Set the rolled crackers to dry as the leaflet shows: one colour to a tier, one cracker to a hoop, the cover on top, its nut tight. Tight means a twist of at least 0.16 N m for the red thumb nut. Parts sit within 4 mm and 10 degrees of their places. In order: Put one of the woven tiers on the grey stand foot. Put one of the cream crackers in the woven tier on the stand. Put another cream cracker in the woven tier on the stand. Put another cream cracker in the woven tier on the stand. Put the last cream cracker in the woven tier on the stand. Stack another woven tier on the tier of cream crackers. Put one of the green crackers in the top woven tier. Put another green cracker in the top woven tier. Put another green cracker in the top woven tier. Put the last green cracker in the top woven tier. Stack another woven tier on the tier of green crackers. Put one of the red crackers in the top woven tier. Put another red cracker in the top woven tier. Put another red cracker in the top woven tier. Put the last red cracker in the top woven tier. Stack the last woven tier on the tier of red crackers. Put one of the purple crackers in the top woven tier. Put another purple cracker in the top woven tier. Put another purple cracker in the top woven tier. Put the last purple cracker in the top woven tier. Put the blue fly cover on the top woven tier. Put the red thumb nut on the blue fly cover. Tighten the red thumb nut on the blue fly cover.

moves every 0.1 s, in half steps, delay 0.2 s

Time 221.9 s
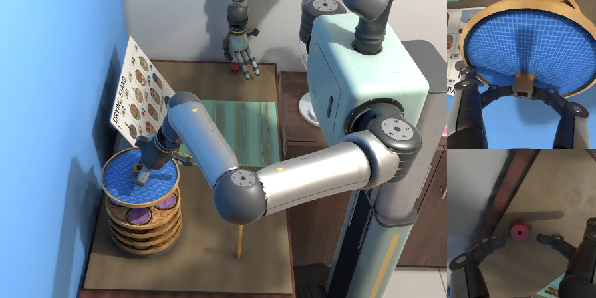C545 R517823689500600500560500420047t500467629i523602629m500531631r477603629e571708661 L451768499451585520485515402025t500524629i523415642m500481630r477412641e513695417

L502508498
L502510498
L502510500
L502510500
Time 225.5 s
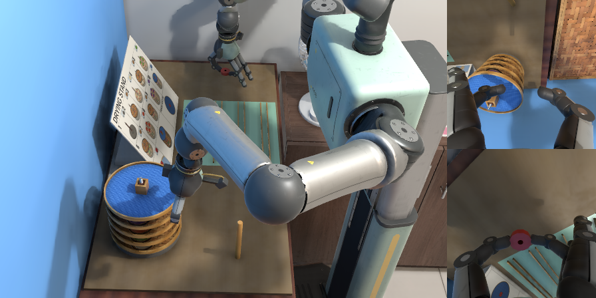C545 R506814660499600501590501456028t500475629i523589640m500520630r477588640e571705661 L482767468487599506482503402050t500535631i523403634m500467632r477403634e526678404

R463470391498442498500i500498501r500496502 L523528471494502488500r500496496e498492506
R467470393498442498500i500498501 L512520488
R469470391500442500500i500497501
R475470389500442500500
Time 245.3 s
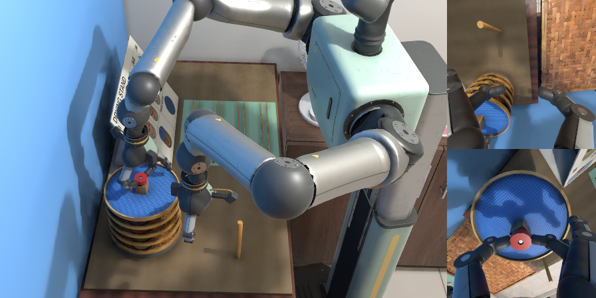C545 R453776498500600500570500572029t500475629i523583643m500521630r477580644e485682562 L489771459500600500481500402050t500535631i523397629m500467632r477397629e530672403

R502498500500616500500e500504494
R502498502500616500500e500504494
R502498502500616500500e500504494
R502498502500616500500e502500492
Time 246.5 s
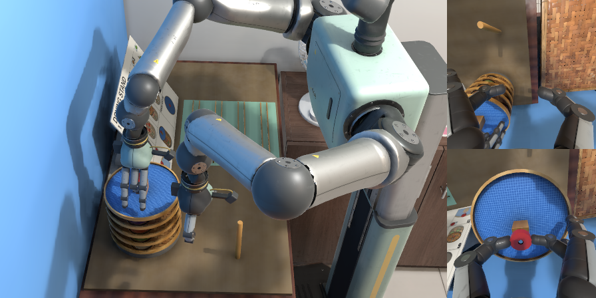C545 R452777498501600501477501403028t500475629i523580645m500521630r477578645e486682560 L490771459499600500481500402050t500535631i523397629m500467632r477397629e530672403

R500498502500594500500
R500498502500570500500t500504498m500492497
R500498502500536500500t500502499m500497499
R500498502500506500500t500501500m500501500
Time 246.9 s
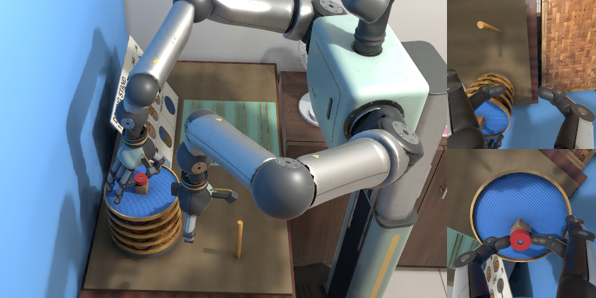C545 R452777498501600500414501449028t500475629i523580645m500521630r477578645e486682560 L490771459499600500480500402050t500535631i523397629m500467632r477397629e530672404

R502498502500488502500t500500499
R502498502500480502500t500499500m500501500
R502498502500462500500m500501500e504490492
R502498502500442498500t500497500m500503500
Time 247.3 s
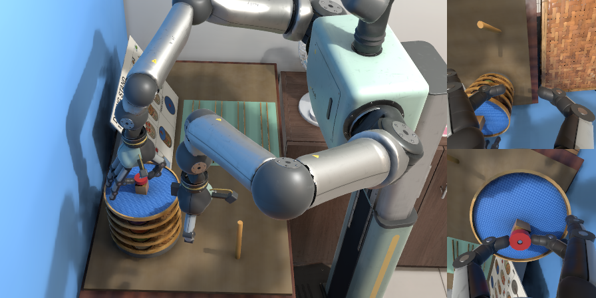C545 R452777498501600500408501460031t500473629i523580645m500522630r477578645e485683561 L489771459499600500481500402050t500535631i523397629m500467632r477397629e530672404

R502498502500418500500t500497500
R504498502500398500500i500501499m500503500r500502499e510474488
R504498502500390500500t500499500i500512493m500503500r500513493
R506498502500386500500t500501500i500514492r500516490
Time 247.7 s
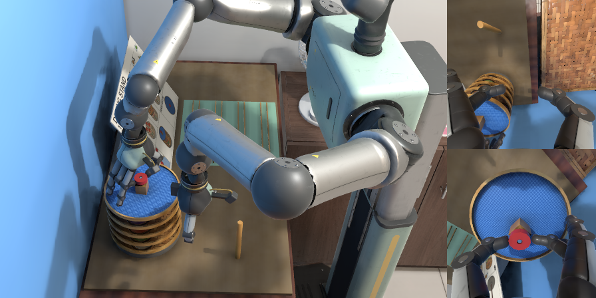C545 R452777498501600501433501426035t500471629i523580645m500524630r477578645e486680560 L489771459500600500481500402050t500535631i523397629m500467632r477397629e530672404

R506498502500388500500i500513491r500516489e514472484
R504498502500388500500i500510492r500513491
R502498504500386500500i500509493r500509493e508488490
R502498504500388500500i500508494r500506496e502500496
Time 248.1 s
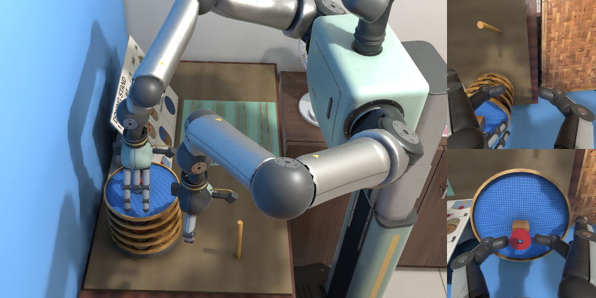C545 R452776498500600501510501401038t500471629i523593637m500527630r477592637e489673557 L490771459500600500480500402050t500535631i523397629m500467632r477397629e529672403

R502500504500386500500
R504500504500388500500r500503497e502498494
R504498504500388500500r500501499e496508500
R502498504500386500500r500501499
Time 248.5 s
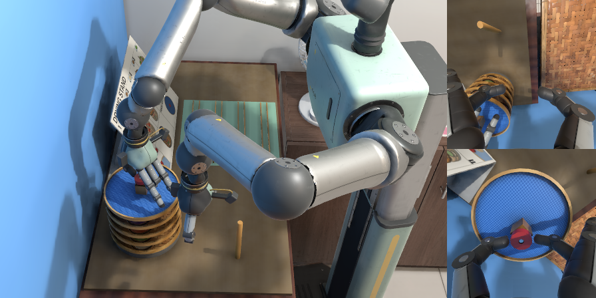C545 R452777498499600501582501442038t500471629i523602630m500527630r477601631e491670556 L489771459500600500480500402050t500535631i523397629m500467632r477397629e530672403

R502498502500388500500e502498494
R502498504500386500500e500502496
R502498504500388500500e498506498
R502498504500388500500e500502496
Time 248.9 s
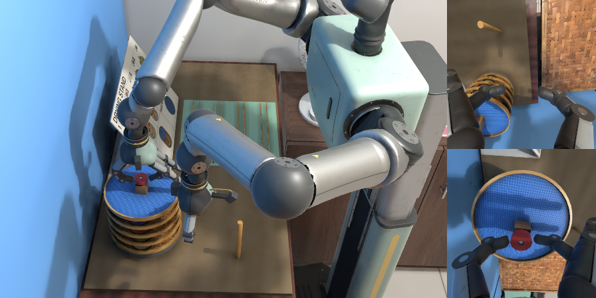C545 R453777498499600500597501523038t500471629i523603629m500527630r477603629e491670556 L489771459500600500480500402050t500535631i523397629m500467632r477397629e530672403

R500498502500386500500e500502494
R500498502500386500500e500504494
R500498502500388500500e498508496
R502498502500388500500e498506498
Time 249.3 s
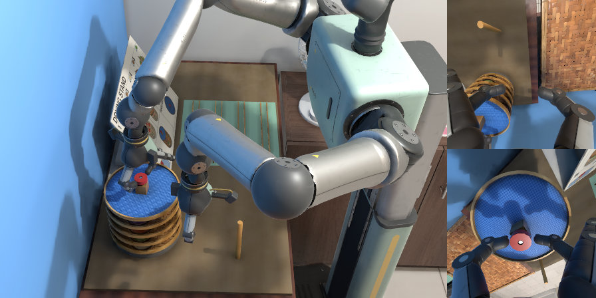C545 R452777498500600500547500588038t500471629i523603629m500527630r477603629e491669556 L489771459499600500481500402050t500535631i523397629m500467632r477397629e529672403

R502498502500386500500e500504496
R502500502500392500500e498508498
R502498502500408500500e494514502
R502498502500432500500t500502500m500499500
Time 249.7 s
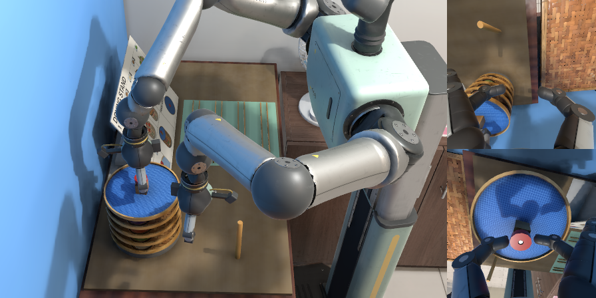C545 R452777498500600500466500594038t500471629i523603629m500527630r477603629e491670556 L489771459500600500480500402050t500535631i523397629m500467632r477397629e530672403

R502500504500466500500t500505500m500495500
Rm500492500
R502498502500502500500t500504500m500495500
Rt500498500m500495500
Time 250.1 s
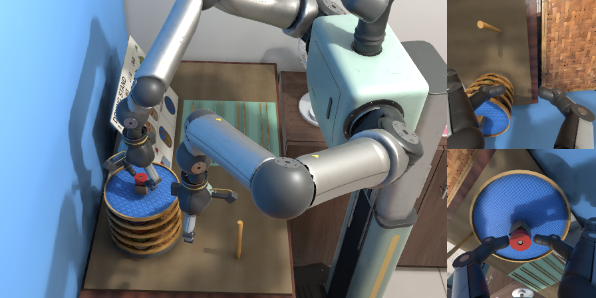C545 R452777498500600500424500565035t500473629i523603629m500526630r477603629e491670556 L489771459500600500480500402050t500535631i523397629m500467632r477397629e530672403

Rt500499499m500498499
Rt500502498i500498502m500494497r500496503
R502500502498504500500t500506497i500494505m500491495r500494505
R502498504498526500500i500492506r500494505
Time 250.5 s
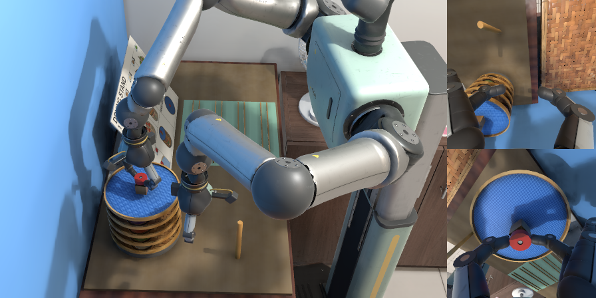C545 R452777498500600500424500565030t500473629i523603629m500521631r477603629e491670556 L489771459500600500481500402050t500535631i523397629m500467632r477397629e530672403

R504498504500554500500t500507498i500493506m500491497r500494505
R504498504500584500500t500507498i500494505m500491497r500494505
R504498504500604500500i500493504r500493505
R504498504500614500500m500490496r500493504
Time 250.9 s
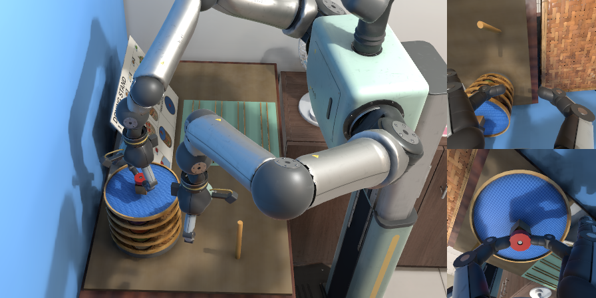C545 R452777499500600499445501584027t500475628i523595636m500519630r477595635e490672558 L489771459500600500480500402050t500535631i523397629m500467632r477397629e530672403

R502498502500614500500i500497502r500493504
R502498502500614500500r500493504
R502498502500616500500i500503498r500493504
R502498502500618500500r500493503e496516498
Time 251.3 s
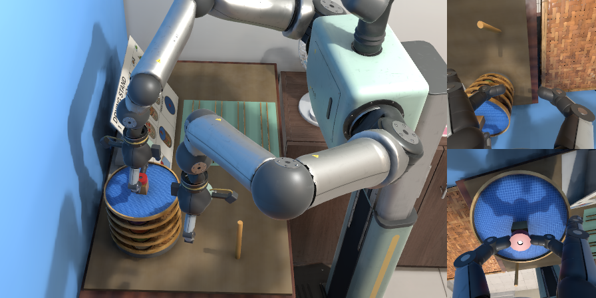C545 R453777499500600499526501597026t500475629i523586642m500519630r477587640e487678561 L490771459499600500481500402050t500535631i523397629m500467632r477397629e530672403

R502498502500616500500e500504494
R502498500500614500500r500496502e500504492
R502498500500614500500e502500492
R502498500500616500500e502498490
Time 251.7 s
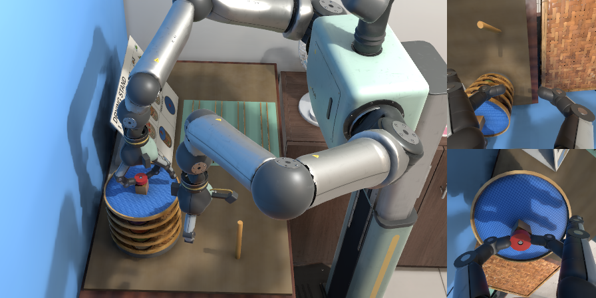C545 R453777498499600500590501543026t500475629i523586642m500520630r477579644e486682562 L490771459499600500481500402050t500535631i523397629m500467632r477397629e530672403

R500498502500616500500e500504492
R500498502500614500500e500504492
R500498502500616500500e502500492
R500498502500616500500e502500492
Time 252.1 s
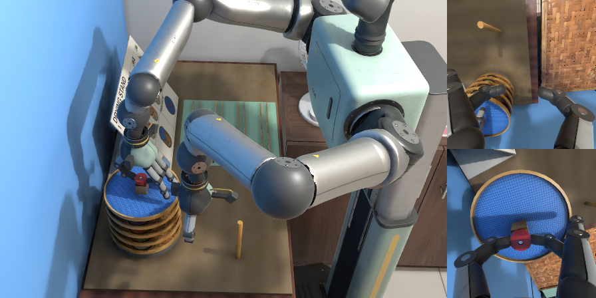C545 R453777498500600500591500459026t500476629i523586642m500520630r477578645e486682561 L490771459499600500480500402050t500535631i523397629m500467632r477397629e529672404

R500498502500616500500e502498492
R498498502500616500500e500502494
R498498502500614500500e500504494
R500498504500616500500e500504494
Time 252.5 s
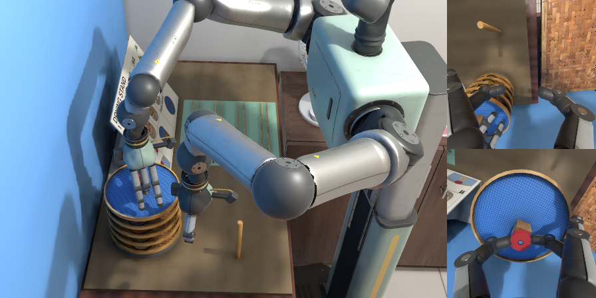C545 R453777498500600501528501404026t500476629i523586642m500520630r477578645e486681561 L490771459499600500481500402050t500535631i523397629m500467632r477397629e530672404

R500498504500616500500e500504494
R498498504500614500500e502498494
R500498504500610500500
R500498504500594500500e496514498
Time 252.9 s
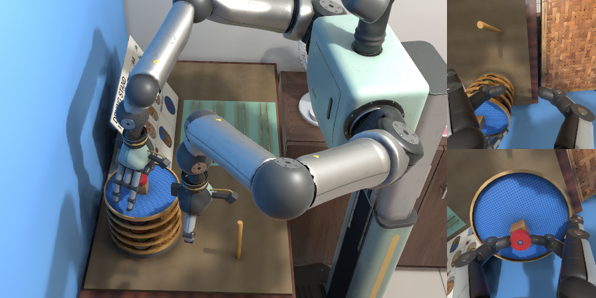C545 R452777498501600501445501416026t500476629i523586642m500520630r477578645e486682560 L489771459500600500481500402050t500535631i523397629m500467632r477397629e530672404

R500498504500572500500t500505498i500502499m500492497e500502496
R500498504500536502500t500502499i500501499m500497499
R500498504500506500500t500499500i500501500m500501500
R502498502500488500500
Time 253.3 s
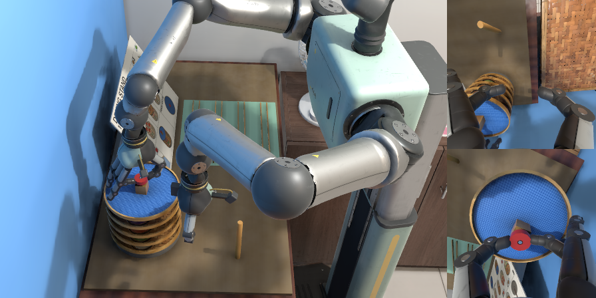C545 R452777498501600500407501464027t500475629i523586642m500519630r477578645e485683561 L489771459499600500481500402050t500535631i523397629m500467632r477397629e529672403

R502500502500480500500i500499500m500501500
R502500502500464500500t500499500m500501500e506488492
R502498502500444500500t500497500i500502499m500504500r500502499
R502498502500420500500t500495501i500509494m500507500r500509495
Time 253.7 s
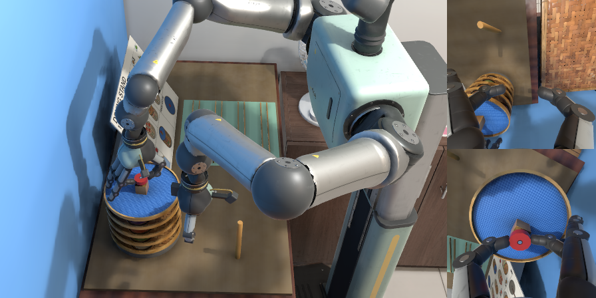C545 R452777498501600500411501455030t500473629i523584643m500521631r477578645e486682560 L489771459500600500480500402050t500535631i523397629m500467632r477397629e529672404

R504498502500402500500t500496500i500515490r500514492
R504498502500394500500t500498500i500511492m500503500r500514492e512472486
R504498502500392500500t500501500i500513490r500513491
R504498502500392500500t500502500r500511492
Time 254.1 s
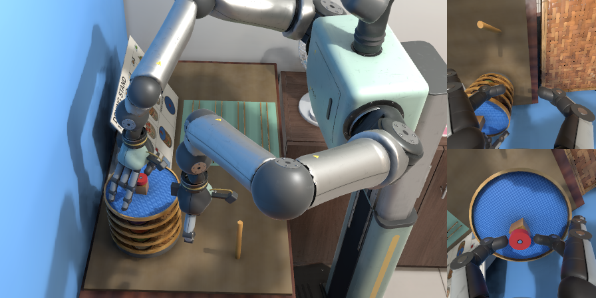C545 R452777498500600501454501411040t500469629i523591639m500527631r477587640e487678559 L489771459500600500480500402050t500535631i523397629m500467632r477397629e530672404

R504500502500392500500i500507494r500509493
R504498502500390500500e506492492
R504498504500394500500e500502498
R504498504500392498500i500502498e498506500
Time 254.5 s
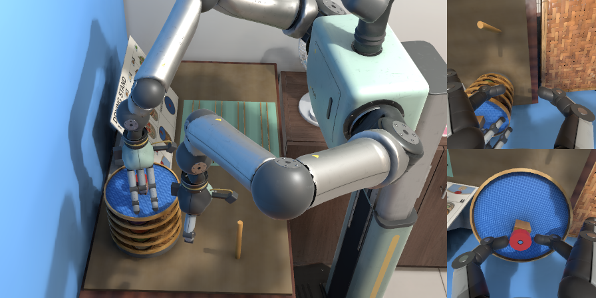C545 R452777498500600501532501405039t500471629i523601631m500527631r477601631e490672556 L490771459500600500481500402050t500535631i523397629m500467632r477397629e529672403

R502498504500392500500r500501499e498506500
R502498504500392500500e498504500
R502498504500392500500e500502498
R502498504500392500500e500502496
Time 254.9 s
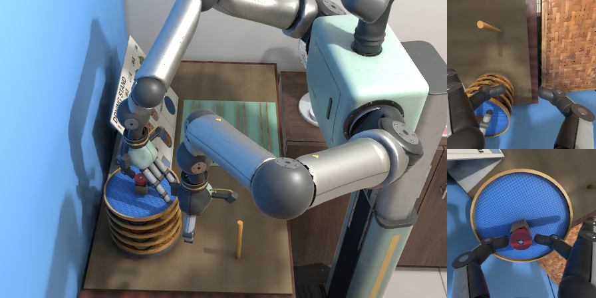C545 R453777498499600501591501458039t500471629i523601631m500527631r477602629e490672557 L489771459500600500480500402050t500535631i523397629m500467632r477397629e530672404

R504500504500390500500e500502496
R502498502500392500500e500502496
R502498504500390500500e498506498
R502498504500392500500e498506500
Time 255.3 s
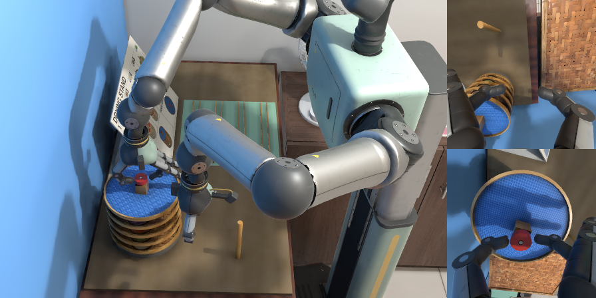C545 R453777498499600500593500537039t500471629i523601631m500527631r477603629e490671557 L489771459499600500480500402050t500535631i523397629m500467632r477397629e530672403

R502498504500394500500e500504498
R500498502500392500500e500504496
R500498502500392500500e500502496
R500498502500390500500e500502496
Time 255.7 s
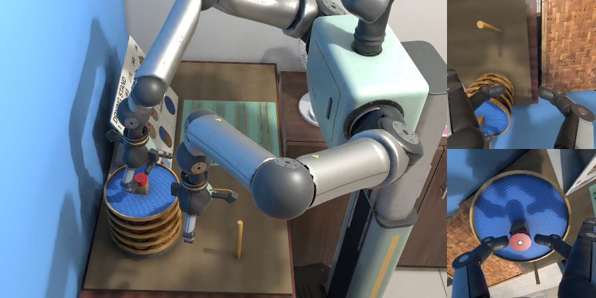C545 R453777499500600500538500593039t500471629i523601631m500527631r477603629e490671557 L489771459500600500481500402050t500535631i523397629m500467632r477397629e530672403

R502498502500394500500e500504496
R502498502498412500500e498506498
R502498502498434500500t500502500i500502498m500498500e498506498
R502498502500468500500t500505500m500495500
